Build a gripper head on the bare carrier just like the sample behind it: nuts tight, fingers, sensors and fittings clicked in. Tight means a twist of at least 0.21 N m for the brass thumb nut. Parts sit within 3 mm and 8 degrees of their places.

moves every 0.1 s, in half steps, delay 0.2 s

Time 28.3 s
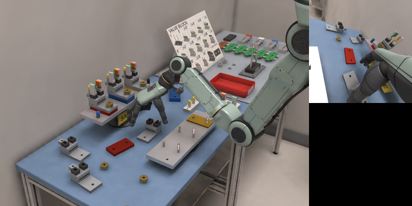C530 R496709569500600500400500493115t520489648i531623650m508624650r487549579e583687522

R500498500
hold
hold
R486502490500490500500
R469504475500478500500
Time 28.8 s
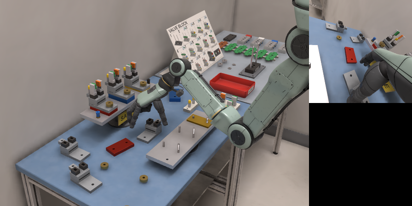C530 R496710569500600500400500493115t520489648i531623650m508624650r487549579e582689523

R447508460500466500500
R431512450500458500500
R422514446500450500500
R419516445500448500500
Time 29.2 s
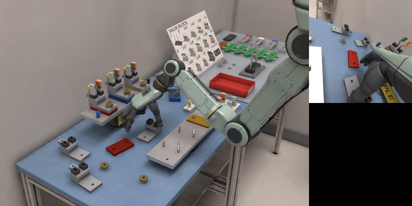C530 R490711564500600500403500477115t520489648i531623650m508624650r487549579e578688524

R429518454499456503500
R441520465499464503500
R460520480499472503500
R475518491499482503500
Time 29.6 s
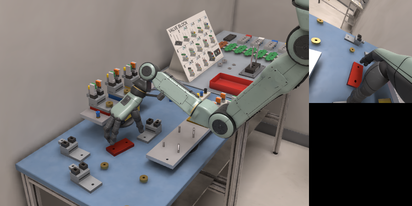C530 R473715553501600500417501444115t520489648i531623650m508624650r487549579e564680527

R488510499501492502500
hold
R498500501
Rr500500501
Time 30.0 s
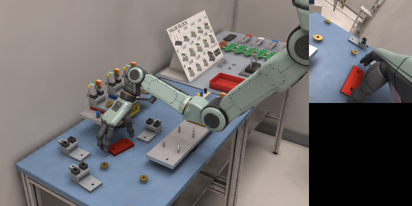C530 R467719550500600500427500432115t520489648i531623650m508624650r487549579e558676529

R498502501
R504512503
R508522503
R506528503
R503524501499500498500
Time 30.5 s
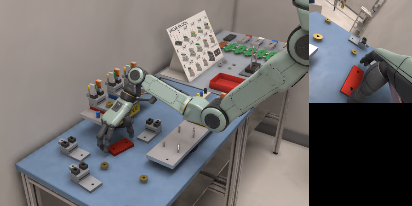C530 R467720550499600500427500432115t520489648i531623650m508624650r487549580e558676529

R500514500
R500504500
hold
hold
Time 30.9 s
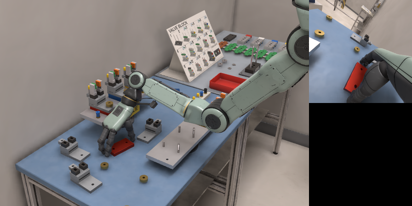C530 R468724550500600500427500432115t520489648i531623650m509623649r487549580e559676529

Rt500504500i500498500m500497500
Rt500507500i500495500m500494500
Rt499507500i500492500m500490500
Rt499506500i500490500m500488501
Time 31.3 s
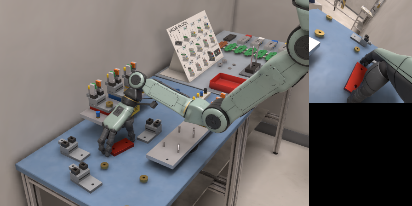C530 R468724550499600500427499432112t520492649i530622650m509623649r487549580e559677529

Rt499501500i500495500m500493501
Rt500502501i500499500m500499501
Rt501516502i500495501m499494501r500500498
Rt501531501i499488502m499487500r500500496
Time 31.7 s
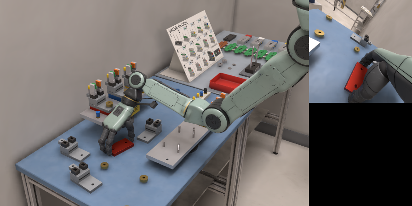C530 R468724550499600500427499432099t519496648i530613650m509615649r487549580e559677529

Rt502545497i499479501m499479499
Rt502546496i499475501m499477498r500500496
Rt503545495m500476498r500500497
Rr500500497
